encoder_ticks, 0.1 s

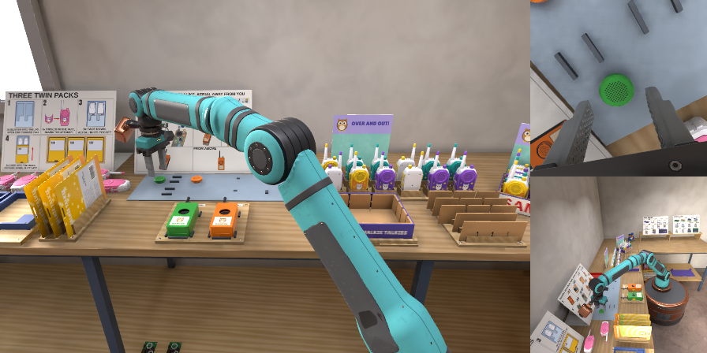R joints -103 40 54 0 86 -23, -166 943 47, -1 0 -100, -81 -59 1, 52. Base. Camera -413 -143 523, 47 77 -43, 85 -53 -2
871,2501,2657,2051,3031,1788,52,0,0,2048

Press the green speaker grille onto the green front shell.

871,2502,2655,2052,3033,1788,48,0,0,2048
